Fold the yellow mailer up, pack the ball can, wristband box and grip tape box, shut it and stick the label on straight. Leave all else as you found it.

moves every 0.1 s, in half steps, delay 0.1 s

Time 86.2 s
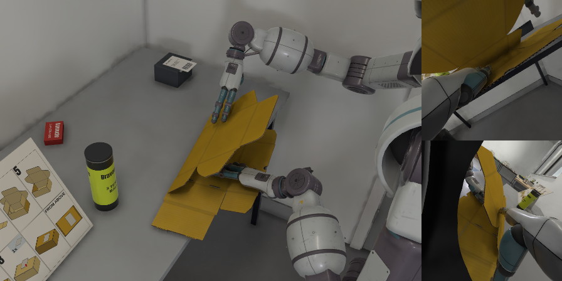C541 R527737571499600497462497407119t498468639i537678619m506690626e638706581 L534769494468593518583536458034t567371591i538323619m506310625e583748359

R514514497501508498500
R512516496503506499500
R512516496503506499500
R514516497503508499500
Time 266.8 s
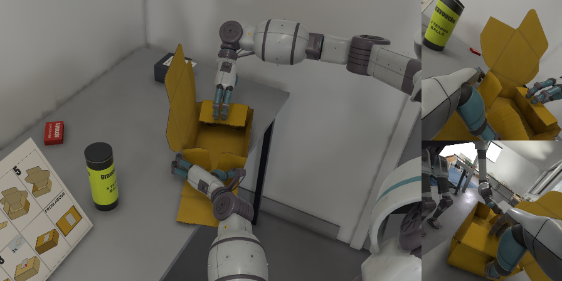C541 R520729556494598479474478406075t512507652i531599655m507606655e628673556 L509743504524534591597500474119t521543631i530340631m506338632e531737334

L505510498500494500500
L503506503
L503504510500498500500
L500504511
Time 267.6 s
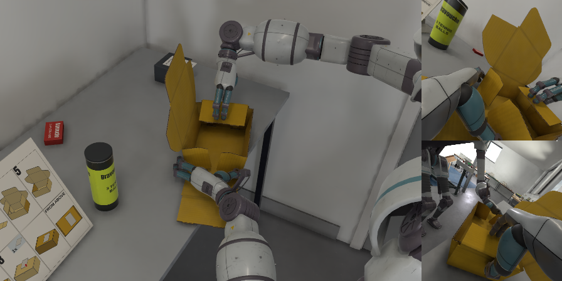C541 R520729556494598479474478406075t512507652i531598655m507606655e628673556 L510745505520534592598500479119t521545630i530340631m506340632e537740336

Ri500501500 Lt500496502i500503503m500504503
Lt500494504i500505505m500506505
Li500505505
L500502500t501495506m500505505
Li500500499m500504504
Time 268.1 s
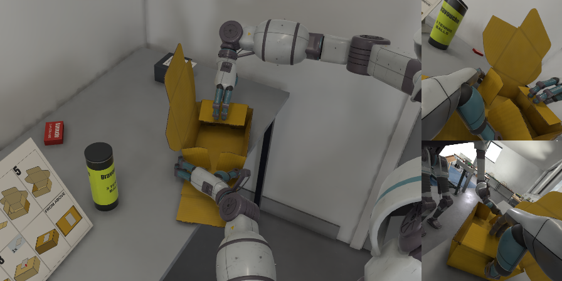C541 R520729556494598479474478406075t512507652i531599655m507606655e628673556 L510745505520534592598500479119t521541632i530344634m506345636e537740336

Rt500501500 Lt500496506
Lt499499499i500503502m500499499
Lt500498499i500504503m500499498
hold
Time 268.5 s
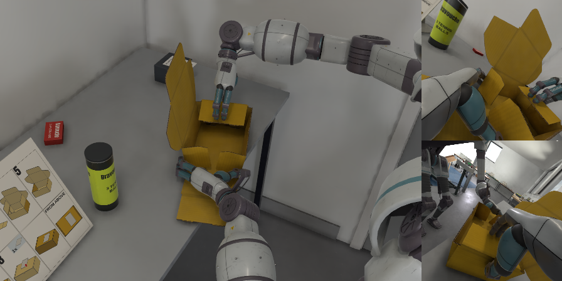C541 R520729556494598479474478406076t511507652i531599655m507606655e628673556 L510746505520534592598500479119t521539636i530344634m506348640e537740336

Ri500499500 L502500501t500496502i500504503m500501501
Rt501502501 Lt500497502
L502500501
hold
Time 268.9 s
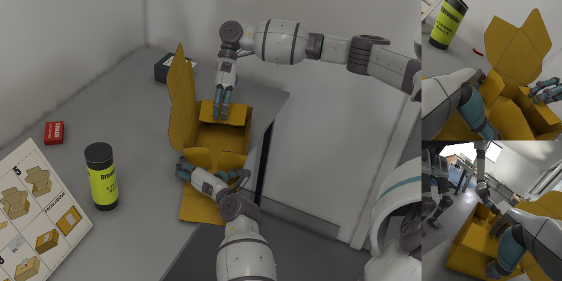C541 R520729556494598479474478406076t511506652i531599655m507606655e628673556 L510746505520534592598500479119t521537636i529348637m506348639e537741336

Lt500499501m500501500
hold
Rt501502500
Lt500499501
L501498492
L499494472e495494473
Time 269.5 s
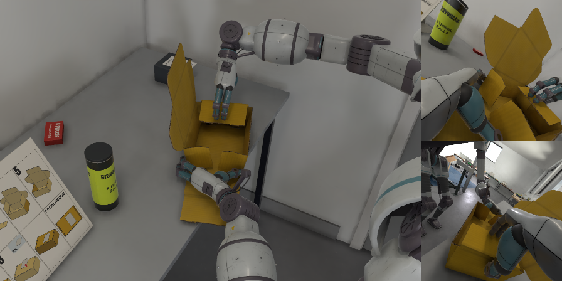C541 R520729556494598479474478406075t512507652i531599655m507606655e628673556 L510746504520534592598500479119t521536637i529349638m506349639e537741336

Rt500502499 L499490457
L498488452i500501501
L500500500
Lt500499500
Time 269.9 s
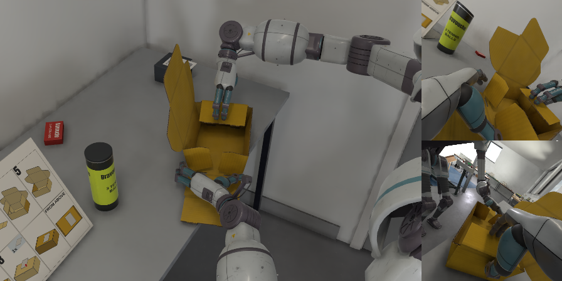C541 R520729556494598479474478406073t512508651i531599655m507606655e628673556 L510744496519535592598501479119t521535637i529350639m506349639e536739328

hold
Rt500500501 Lm500500501
Rt500499501
hold
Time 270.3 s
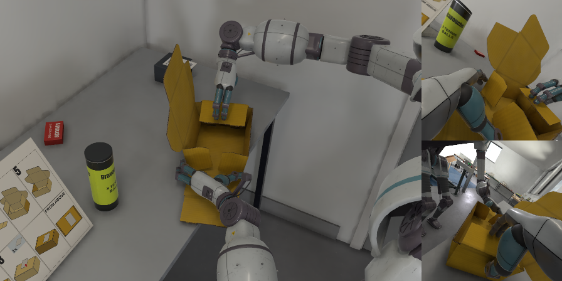C541 R520729556494598479474478406073t512509652i531599655m507606655e628673556 L510744500519534592598501479119t521535637i529350639m506349640e537740331

Rt500499500i499500500 L500500500t500500501
Lm500501500
L499494485497502501500t500501502i501502502m500503503
L499486461496506505500t500497504i501505505m500507506e466472458
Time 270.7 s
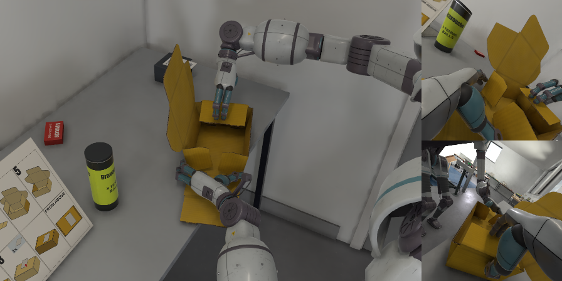C541 R520729556494598479474478406075t512507652i530599655m507606655e628673556 L510744499520535592598500479119t521534638i529350639m506350640e537740331

L501480456492512510500t500493505i500508507m500509507
L505478468486516514500t500490506i500511508m500511508
Ri501500500 L507476481481520518500t500492505i500512508m500511507
L507474486480522520500t500494503i500512507m500511506
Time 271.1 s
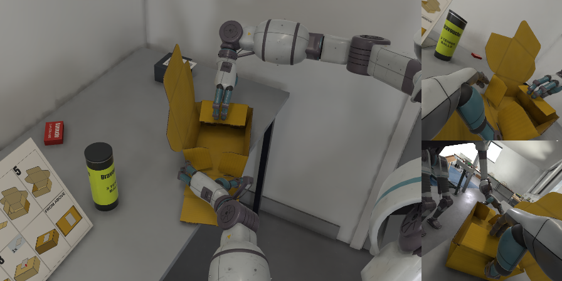C541 R520729556494598479474478406075t512507652i530599655m507606655e628673556 L511740491524543587595507470119t521526644i530360647m506360649e527732323

L507472486480522520500t500496503i500511506m500511504
L507470488480522520500t500495503i500511504m500511502
L505466491480522520500t500493504i500511502m500511501e418418504
L500466494480522520500t500492504i500509501m499510500
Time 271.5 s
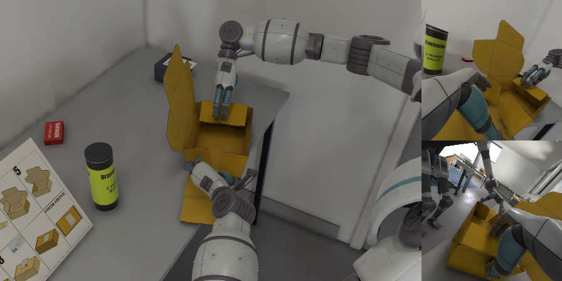C541 R520729556494598479474478406075t512507652i531599655m507606655e628673556 L513735488528559576588516455119t521520649i530374654m506374654e511718320

L499466496480522520500t500491504i500509500m499510500
L498466499480522520500t500489503i500509500m500510500
L499466504481522518500t500489501i500510499m500511500e435414525
L497464508481522518500t500489500i500510499m500511500
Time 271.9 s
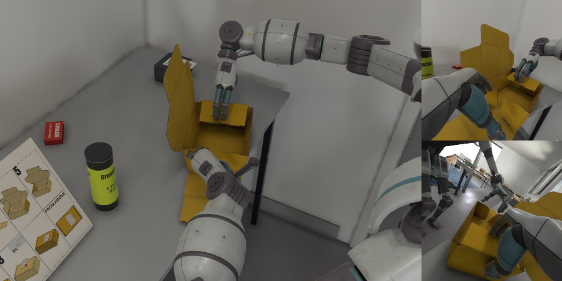C541 R520729556494598479474478406075t512507652i531599655m507606655e628673556 L513729487529573562577521440101t521509653i530387655m506387654e496701323

L496466511482520521500t500492499i500510500m500511500
Ri499499500 L496468518482520521500t500493499i500510500m500511500
L494472523480522520500t500492500i500511500m500511500e451414552
L491472524480522520500t500490500i500505500m500505500
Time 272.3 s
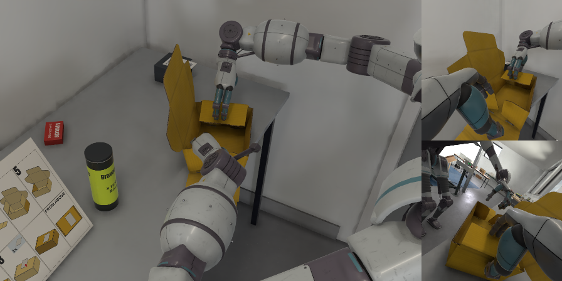C541 R520729556494598479474478406075t512507652i531599655m507606655e628673556 L512723489525584548563523426076t521497653i530400654m506401654e485685331

L490474526480520520500t500489500i500505500m500504500
L490478528480520520500t500489500
L489480530480520520500t500489500i500503500m500501500
Ri501500500 L488484532480520520500t501493500i500505500m500503500e479426563
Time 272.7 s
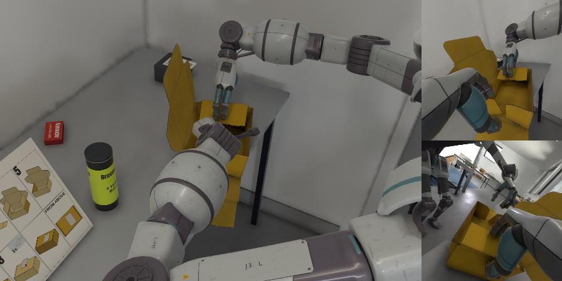C541 R520729556494598479475478406075t512507652i530598655m507606655e628673556 L510718494517593531548520414057t521484653i530406654m506407654e477669343

L490488533482520519500t502481498i500514498m500507499
L490490533482520519500t500499500i500499500m500499500
L491496531480520520500t500498500i500498500m500499500
L489498530482520521500t499506501i500492501m500496501e498440565
